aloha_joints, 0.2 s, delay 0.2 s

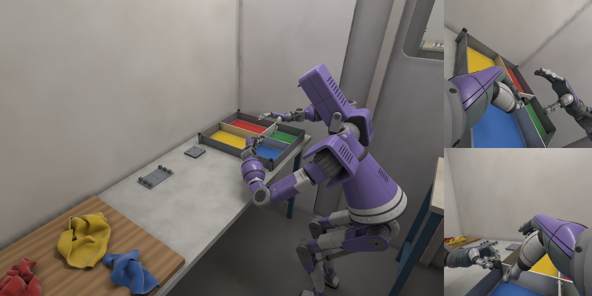R joints 103 79 -80 118 -6 4 130, 543 -167 992, 27 80 -54, 85 5 52, 96, tips 15 -12 123, 21 105 124, 4 107 126, -12 106 122. L joints 75 29 -48 99 93 -31 43, 539 -86 941, -27 -95 -16, -96 27 0, 0, tips 15 -37 124, 16 -57 125, 7 -44 68, -10 -41 61. Torso joints 331. Base. Camera -117 1202 1760, 50 -69 -52, -82 -58 -2
[1.301, 0.503, -0.836, 1.720, 1.619, -0.533, 0.750, 0.00, 0.015, -0.037, 0.124, 0.016, -0.057, 0.125, 0.007, -0.044, 0.068, -0.010, -0.041, 0.061, 1.801, 1.382, -1.400, 2.055, -0.110, 0.065, 2.275, 1.00, 0.015, -0.012, 0.123, 0.021, 0.105, 0.124, 0.004, 0.107, 0.126, -0.012, 0.106, 0.122, 0.331, 0.000, 0.000, 0.000]

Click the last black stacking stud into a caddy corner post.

[1.301, 0.503, -0.836, 1.720, 1.619, -0.533, 0.750, 0.00, 0.015, -0.039, 0.123, 0.016, -0.055, 0.124, 0.007, -0.044, 0.068, -0.010, -0.041, 0.061, 1.442, 1.359, -1.072, 2.152, -0.025, -0.090, 2.290, 1.00, 0.015, -0.012, 0.123, 0.021, 0.106, 0.124, 0.004, 0.107, 0.126, -0.012, 0.107, 0.122, 0.331, 0.000, 0.000, 0.000]
